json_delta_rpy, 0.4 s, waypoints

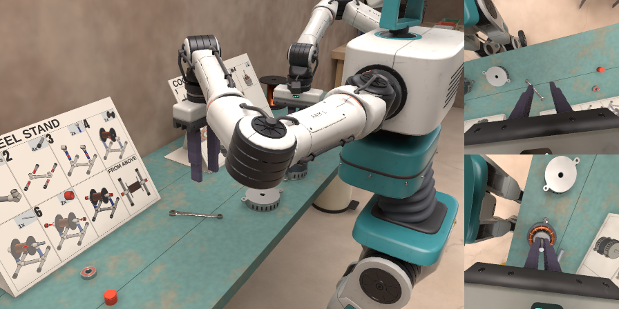R 307 -6 100, 0 1 -100, 98 21 0, 11. L 329 381 177, 0 0 -100, 4 100 0, 44. Base. Camera -172 991 618, 51 -73 -45, -82 -58 0

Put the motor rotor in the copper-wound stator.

{"right": {"position": {"x": -0.1, "y": -1.4, "z": -6.9}, "rotation": {"roll": -0.5, "pitch": 0.1, "yaw": 0.0}, "grip": 0.06}, "left": {"position": {"x": 0.1, "y": -0.4, "z": 0.2}}}
